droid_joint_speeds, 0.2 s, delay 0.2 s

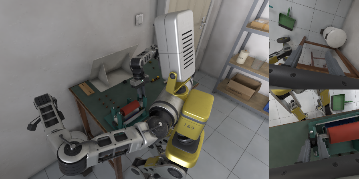R joints 93 32 -77 127 115 -94 -65, 248 -64 161, -25 7 -97, 29 96 0, 18. L joints 111 60 -109 85 -80 90 -83, 480 371 142, 1 0 -100, 95 -30 1, 60. Torso joints 338. Base. Camera -56 574 805, 37 -66 -65, -86 -50 2

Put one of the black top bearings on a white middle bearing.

[-0.05, 0.01, -0.04, 0.01, -0.07, 0.03, -0.01, 1.00, 0.00, 0.00, 0.00, 0.00, 0.00, 0.00, 0.00, 0.45, 0.000, 0.000, 0.000, 0.00]
